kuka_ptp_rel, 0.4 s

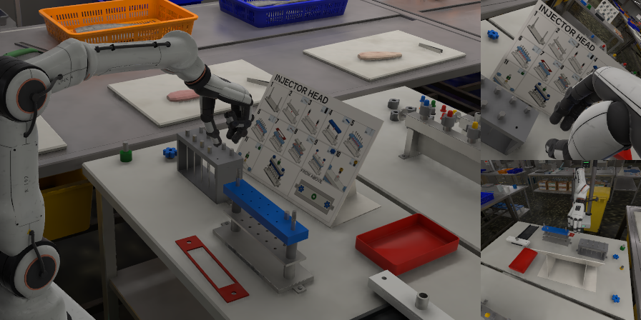R joints -8 -1 101 -31 49 14, 649 51 1062, 6 -2 -100, 98 -18 7, 23, tips 21 44 177, 33 88 178, 9 89 178, -14 57 94, -31 56 84. Torso joints 401. Base. Camera -425 -1088 1811, 62 63 -46, 72 -69 4

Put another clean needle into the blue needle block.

PTP_REL {A1 -8.34, A2 6.43, A3 -4.33, A4 -8.01, A5 1.30, A6 12.10}
GRIP(23.4)
